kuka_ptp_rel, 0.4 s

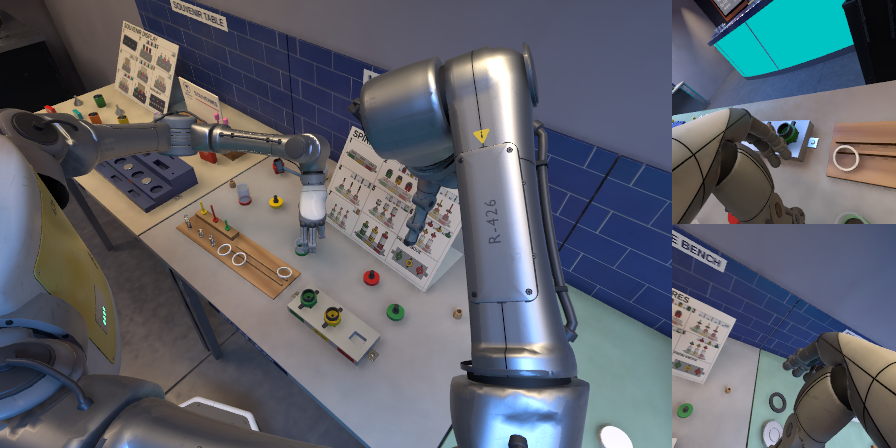R joints 77 63 -36 105 -109 99 -129, 600 -206 500, 0 0 -100, 100 0 0, 104, tips 9 -10 133, 25 112 135, 7 113 135, -11 113 131. L joints 44 46 -45 98 97 -81 -68, 563 173 114, -1 -1 -100, 44 90 -1, 55, tips 13 -15 134, 26 -86 135, 7 -86 135, -11 -43 71. Torso joints 870. Base. Camera 274 -473 892, 35 60 -72, 87 -49 1

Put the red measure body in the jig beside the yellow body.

L: PTP_REL {A1 -4.73, A2 8.18, A3 4.70, A4 -0.56, A5 0.97, A6 6.13, A7 4.55}
L: GRIP(55.5)
